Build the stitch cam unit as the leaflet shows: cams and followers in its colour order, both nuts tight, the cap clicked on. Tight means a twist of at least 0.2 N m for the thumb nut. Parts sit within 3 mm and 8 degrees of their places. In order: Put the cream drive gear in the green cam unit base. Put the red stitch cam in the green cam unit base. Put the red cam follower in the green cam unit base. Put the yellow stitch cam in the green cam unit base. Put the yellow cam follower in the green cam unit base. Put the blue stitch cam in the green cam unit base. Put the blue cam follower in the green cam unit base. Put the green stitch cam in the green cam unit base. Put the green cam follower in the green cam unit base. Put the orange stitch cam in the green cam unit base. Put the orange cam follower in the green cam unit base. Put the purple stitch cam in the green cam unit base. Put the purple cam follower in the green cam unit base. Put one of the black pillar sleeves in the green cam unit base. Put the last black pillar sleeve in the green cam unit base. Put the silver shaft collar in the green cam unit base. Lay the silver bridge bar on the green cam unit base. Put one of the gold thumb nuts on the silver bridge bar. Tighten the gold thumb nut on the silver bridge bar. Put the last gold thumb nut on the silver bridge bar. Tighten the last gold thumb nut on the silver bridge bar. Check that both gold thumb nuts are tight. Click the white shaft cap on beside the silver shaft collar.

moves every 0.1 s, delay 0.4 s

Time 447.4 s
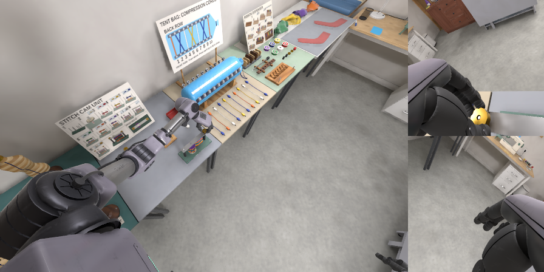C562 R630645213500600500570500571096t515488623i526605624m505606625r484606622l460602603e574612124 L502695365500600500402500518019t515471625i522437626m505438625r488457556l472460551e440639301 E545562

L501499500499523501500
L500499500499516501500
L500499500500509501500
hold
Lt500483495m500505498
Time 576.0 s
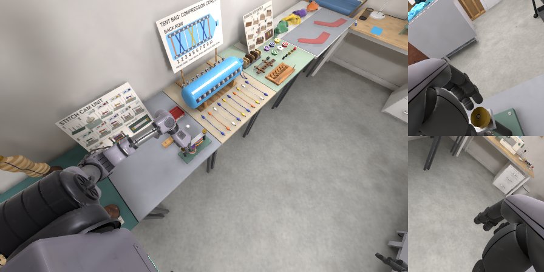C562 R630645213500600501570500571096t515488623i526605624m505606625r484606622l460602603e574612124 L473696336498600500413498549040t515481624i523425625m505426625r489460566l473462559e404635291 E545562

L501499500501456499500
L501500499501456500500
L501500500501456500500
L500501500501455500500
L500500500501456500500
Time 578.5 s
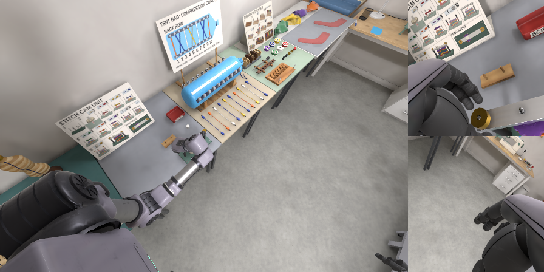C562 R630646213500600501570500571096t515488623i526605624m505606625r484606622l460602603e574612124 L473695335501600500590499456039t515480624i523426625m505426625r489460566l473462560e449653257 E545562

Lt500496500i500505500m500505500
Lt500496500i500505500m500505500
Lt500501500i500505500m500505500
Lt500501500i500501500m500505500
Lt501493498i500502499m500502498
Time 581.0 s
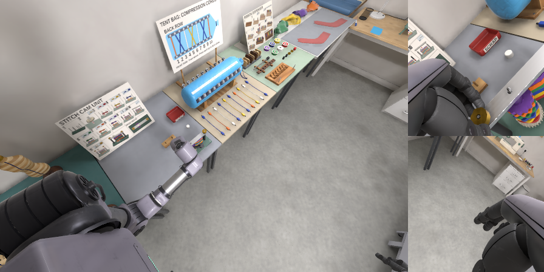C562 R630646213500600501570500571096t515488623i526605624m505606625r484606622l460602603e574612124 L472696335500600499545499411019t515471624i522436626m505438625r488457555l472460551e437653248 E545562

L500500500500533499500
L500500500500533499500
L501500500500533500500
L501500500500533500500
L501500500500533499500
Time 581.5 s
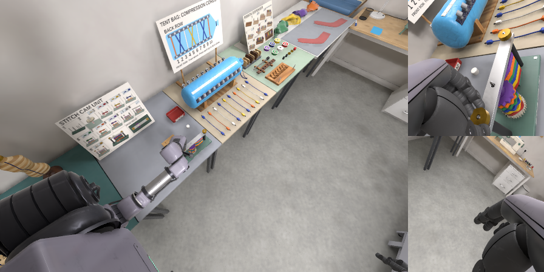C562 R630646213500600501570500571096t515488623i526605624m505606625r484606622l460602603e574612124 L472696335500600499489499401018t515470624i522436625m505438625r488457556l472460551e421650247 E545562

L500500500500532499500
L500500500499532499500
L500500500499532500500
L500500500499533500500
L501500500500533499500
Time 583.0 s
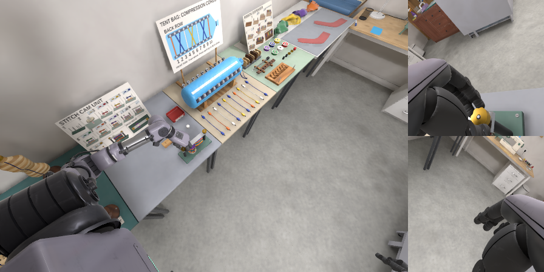C562 R630645213500600500570500571096t515488623i526605624m505606625r484606622l460602603e574612124 L472696336499600500404499527018t515471624i522436625m505438625r488457556l472460551e395631287 E545562

L501500500499529501500
L500500500499523501500
L500500500500515501500
hold
hold
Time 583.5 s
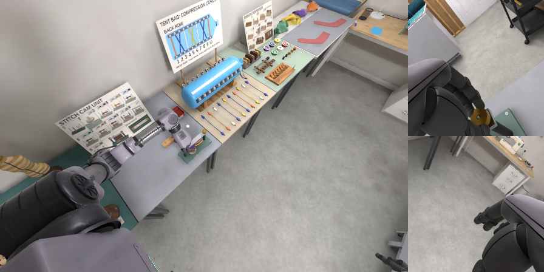C562 R630645213500600500570500571096t515488623i526605624m505606625r484606622l460602603e574612124 L473696336500600501435499576018t515471624i522436625m505438625r488457556l472460551e410637292 E545562

L500500499500500500500
hold
Lt500492498i500505499m500503499
Lt500499500i500499500m500500501
L500500500t500501500m500499500
L500500500i500499500
Li500499500m500499500
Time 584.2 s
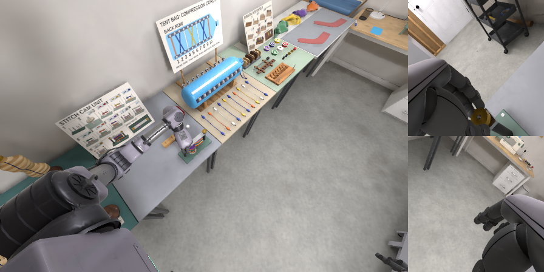C562 R630646213500600501570500571096t515488623i526605624m505606625r484606622l460602603e574612124 L473696336499600500449499586020t515472624i522436625m505438625r488457556l472460551e418639294 E545562

Lt500501500i500499500m500498500
Lt500504500i500495500m500494500
Lt500509500i501492500m500489500r500502504l500501504
Li501492500r500501505
Lt500504500r500501505l500501504
Lr500501505l500501505
Lr500501505
L500500500500495500500r500501504l500501503
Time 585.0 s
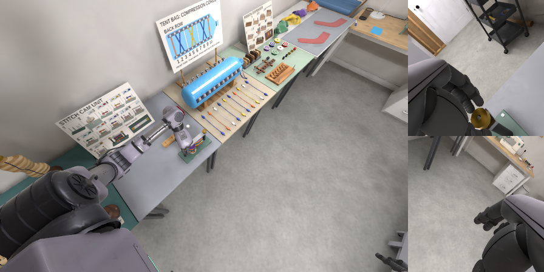C562 R630646213500600501570500571096t515488623i526605624m505606625r484606622l460602603e574612124 L473696336499600500449499586035t515479624i523429625m505429625r488458558l473461553e418639294 E545562

L500500500500487500500
L499500500500476500500l500500501
L500500500500466500500
L499501500500459500500
L500501500500456499500
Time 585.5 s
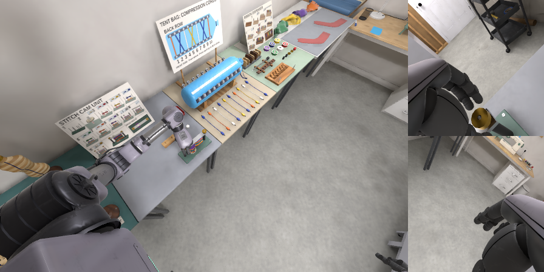C562 R630645213500600501570500571096t515488623i526605624m505606625r484606622l460602603e574612124 L473696336499600500445499584041t515481624i523425625m505426625r489459565l473462559e417639294 E545562

L499500500500455499500
L500499500501456499500
L500499500501456499500
L501500499501456499500
L501500499501456499500
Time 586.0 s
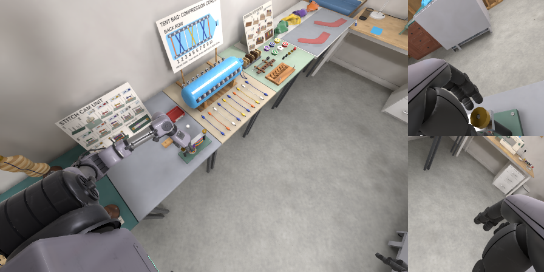C562 R630646213500600501570500571096t515488623i526605624m505606625r484606622l460602603e574612124 L473696336498600499406499534041t515481624i523425625m505426625r489460566l473462559e400633289 E545562

L501500499501456500500
L500500500501456500500
L500500500501456500500
L500500500501455500500
L501500500501455501500
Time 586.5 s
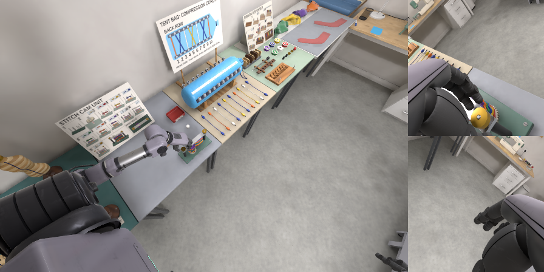C562 R630646213500600501570500571096t515488623i526605624m505606625r484606622l460602603e574612124 L472696336500600499409499459041t515481624i523425625m505426625r489460566l473462559e392634274 E545562

L501501500500455501500
L501501499500456501500
L500500500501456501500
L500499500501456501500
L500500500500456501500
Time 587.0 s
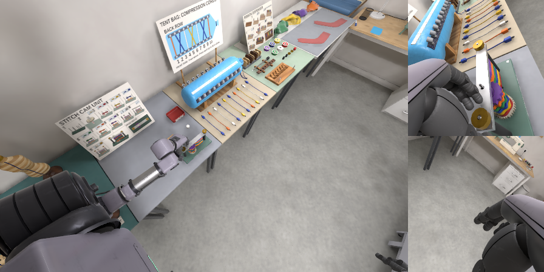C562 R630646213500600501570500571096t515488623i526605624m505606625r484606622l460602603e574612124 L472696336501600499464499407041t515481624i523425625m505426625r489460566l473462559e407646253 E545562

L500500500500455501500
L501500500500456502500
L501499500499456501500
L501499500499460501500
L500499500500468501500
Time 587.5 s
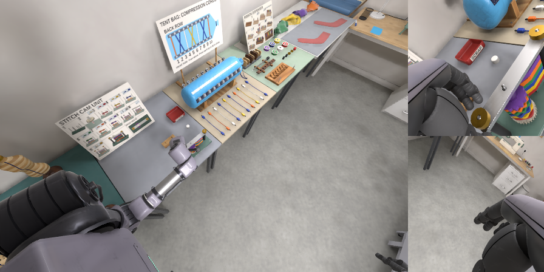C562 R630646213500600500570500571096t515488623i526605624m505606625r484606622l460602603e574612124 L472696335502600500539499408041t515481624i523425625m505426625r489460566l473462559e431652246 E545562

L500500500500480501500
L500500500499491501500
hold
hold
L500500500500500500500t500496500i500503500m500503500
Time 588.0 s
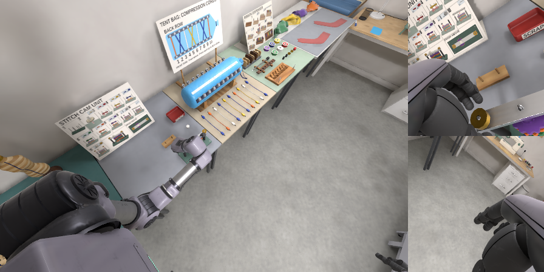C562 R630646213500600501570500571096t515488623i526605624m505606625r484606622l460602603e574612124 L473696336502600501587499451041t515481624i523425625m505426625r489460566l473462559e447653255 E545562

L500501500t500495500i500505500m500505500
Lt500495500
Lt500496500i500505500m500505500
Lt500496500i500505500m500505500
Lt500496500i500505500m500505500
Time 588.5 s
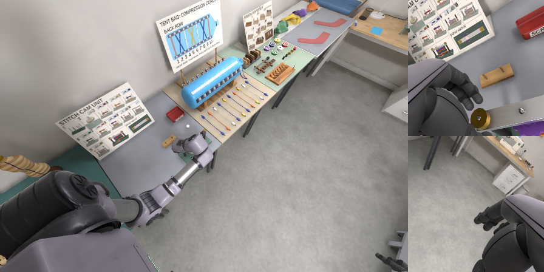C562 R630646213500600501570500571096t515488623i526605624m505606625r484606622l460602603e574612124 L473696336501600500589499455035t515478624i523428625m505428625r489460566l473462559e449653257 E545562

Lt500496500i500505500m500505500
Lt500496500i500505500m500505500
Lt500499500i500501500m500501500
Lt501493498i500503499m500502499r500500499l500500499
Lt501486496i500506498m500505497r500500497l500500497
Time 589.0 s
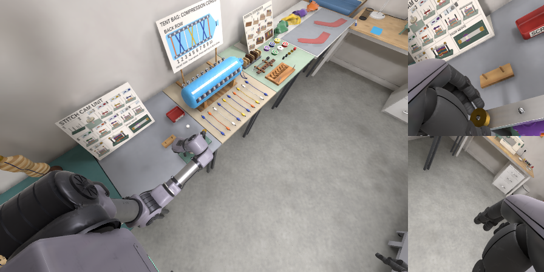C562 R630646213500600501570500571096t515488623i526605624m505606625r484606622l460602603e574612124 L473696336501600500589499455023t515473624i522434625m505435625r489460566l473462559e449653257 E545562

Lt502483494i499508497m500508496
Lt502484495i499508497r500500497l500500498
Lt502483495i499509497m500508497r500500497l500500498
Ll500500498
Lr500500497l500500498
hold
Lr500499497l500499498
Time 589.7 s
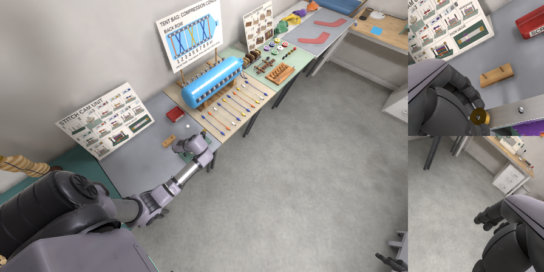C562 R630646213500600501570500571096t515488623i526605624m505606625r484606622l460602603e574612124 L473696336501600500589499455019t515470624i522436625m505437625r489460563l473462557e449653257 E545562

L500500500500503500500
L500500500500509500500
L500499500500518500500r500499498l500499498
L500499500500526500500
L500500500500531500500
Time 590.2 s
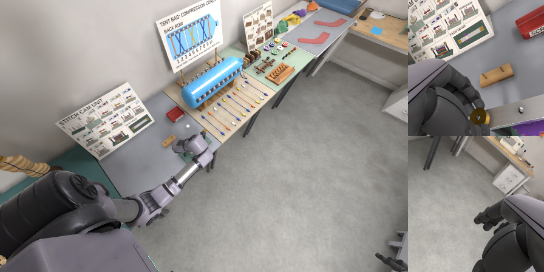C562 R630645213500600501570500571096t515488623i526605624m505606625r484606622l460602603e574612124 L473696336501600500589499455019t515470624i522436625m505437625r488459558l473462554e449653257 E545562

L500500500500532500500
L500500500501532500500
L499500500501533499500
L499500500500532499500
L499500500500533500500
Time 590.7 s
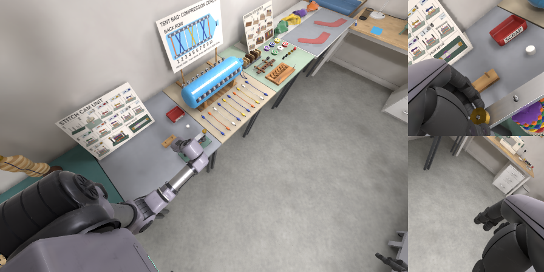C562 R630646213500600501570500571096t515488623i526605624m505606625r484606622l460602603e574612124 L473696335501600499569499427018t515470624i522436625m505437625r488458556l472460551e442653251 E545562

L500500500500533500500
L500500500500532499500
L500499500500533499500t500484495r500499500l500499500
L500499500500533500500
L500499500500532500500
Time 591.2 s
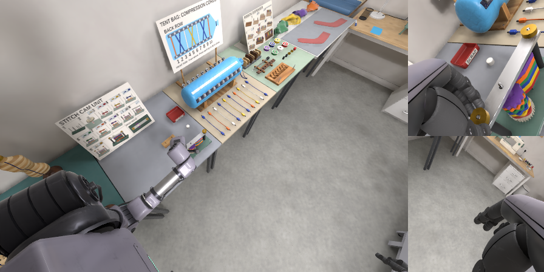C562 R630645213500600501570500571096t515488623i526605624m505606625r484606622l460602603e574612124 L472696335500600499518499402018t516470624i522436625m505437625r488458556l472460551e428652246 E545562

L500499501499533499500
L500499501499533499500
L500499501500533499500
L500500500500532500500
L500500501499533500500
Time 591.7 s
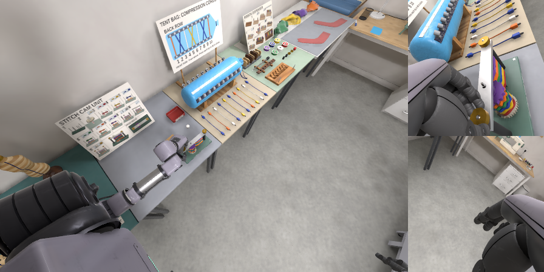C562 R630645213500600501570500571096t515488623i526605624m505606625r484606622l460602603e574612124 L472696335499600500461499408018t515470624i522436625m505437625r488457556l472460551e410647251 E545562

L500500501499532500500
L500499501499532499500
L500500501499532499500
L500500501499533500500
L500499501499533500500
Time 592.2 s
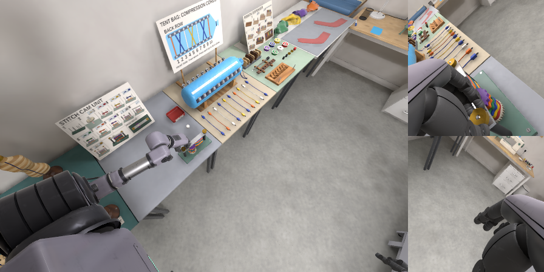C562 R630646213500600501570500571096t515488623i526605624m505606625r484606622l460602603e574612124 L472696336499600500413499450018t515470624i522437625m505437625r488457556l472460551e393636270 E545562

L500499500499533500500
L500500500499533500500
L501500501499532500500
L501499501499532500500
L500499501500532500500
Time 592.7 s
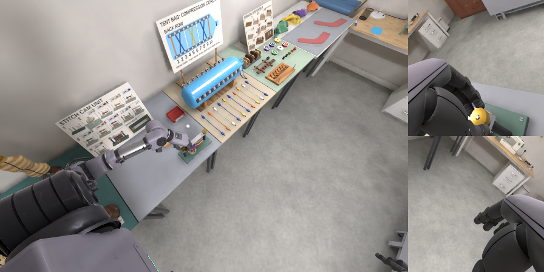C562 R630646213500600500570500571096t515488623i526605624m505606625r484606622l460602603e574612124 L472696336499600500400499499018t515470624i522437625m505437625r488457556l472460551e392631282 E545562

L500499500500533501500
L501499500500533501500
L501499500499530501500
L501499500499524501500
L501499500499515501500
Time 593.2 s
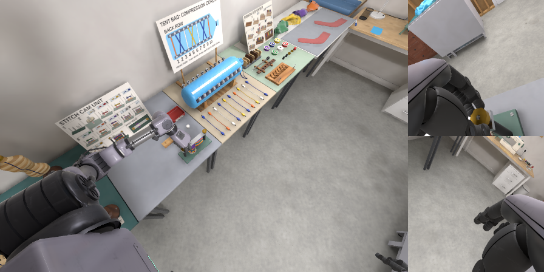C562 R630646213500600500570500571096t515488623i526605624m505606625r484606622l460602603e574612124 L472696336500600501419500558018t515470624i522436625m505437625r488457556l472460551e406635292 E545562

hold
L501499500500502501500
hold
hold
Lt500491498i500504499m500504499
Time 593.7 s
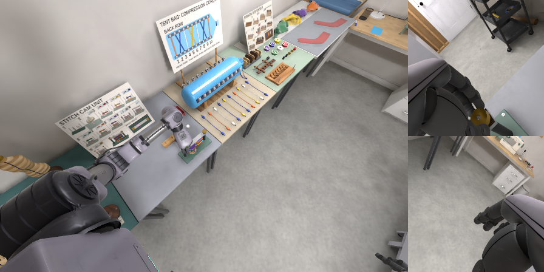C562 R630646213500600500570500571096t515488623i526605624m505606625r484606622l460602603e574612124 L473696336500600501448500585018t515470624i522437625m505438625r488457556l472460551e417639294 E545562

Lt500499500i500501500m500501500
Lt500501500i500499500m500499500
hold
Lt500500499i500499500m500499500
Lt500500499i500499500m500498500
Lt500504500i500495500m500495500
Lt500509500i501491500m500491500r500502505l500502504
Lm500491500r500501505l501503506
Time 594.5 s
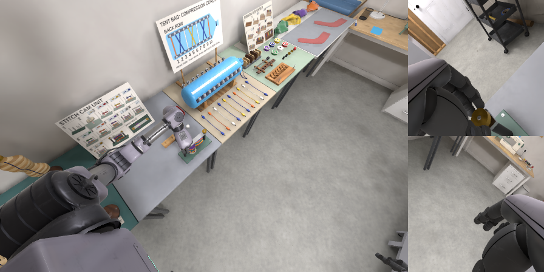C562 R630646213500600501570500571096t515488623i526605624m505606625r484606622l460602603e574612124 L473696336499600501449499586023t515473624i522435625m505436625r488457556l472460551e418639294 E545562

Lt500504500r500501505
Lr500501505l500501504
Lr500501505l500500503
L499501500500495500500r500501504
L499501500500487500500
L499500500500476500500
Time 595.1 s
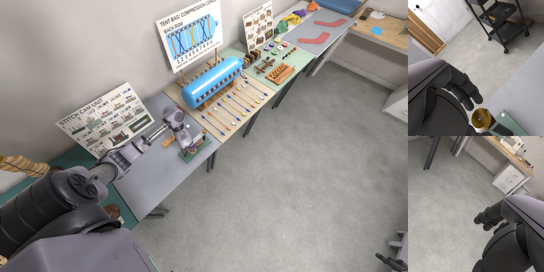C562 R630646213500600501570500571096t515488623i526605624m505606625r484606622l460602603e574612124 L473696336499600501449499586040t515481624i523426625m505426625r488458560l473462556e418639294 E545562

L500500500500466500500
L500500500500459500500
L500500500500456499500
L500500500500456499500
L500501499500456499500
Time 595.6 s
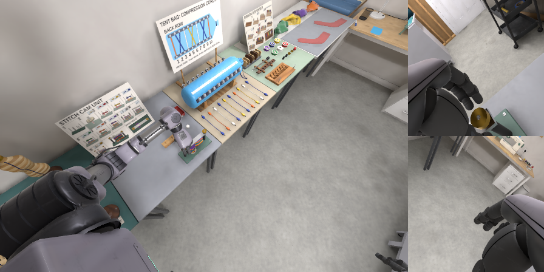C562 R630645213500600501570500571096t515488623i526605624m505606625r484606622l460602603e574612124 L473696336499600500435499576041t515481624i523425625m505425625r489460566l473462559e412638293 E545562

L500500499501456499500
L500500499501457499500
L500500500501456499500
L501500500501456500500
L501500500501456500500
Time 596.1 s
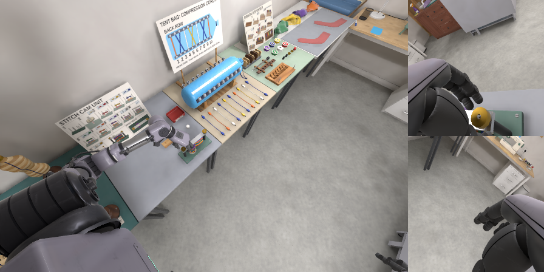C562 R630646213500600501570500571096t515488623i526605624m505606625r484606622l460602603e574612124 L472696336498600499400499504041t515481624i523425625m505425625r489460566l473462559e392632282 E545562

L501500499501455500500
L500500499501456501500
L500499500501456501500
L501500500501455501500
L501501500501455501500
